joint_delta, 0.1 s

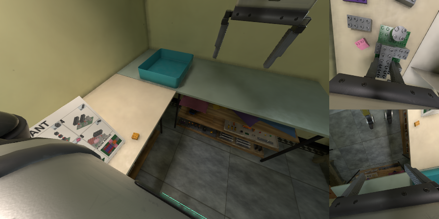R joints 104 11 -71 77 -81 114 -110, 444 -24 1219, 0 0 -100, 0 100 0, 110. L joints 58 122 -131 82 -41 32 -75, -51 647 850, 0 0 -100, 1 -100 0, 30. Torso joints 477. Base. Head 25 50. Camera 110 33 1346, 58 27 -77, 42 -91 0

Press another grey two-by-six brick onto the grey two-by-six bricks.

R500499500500500500500500 L506499493496501499497470
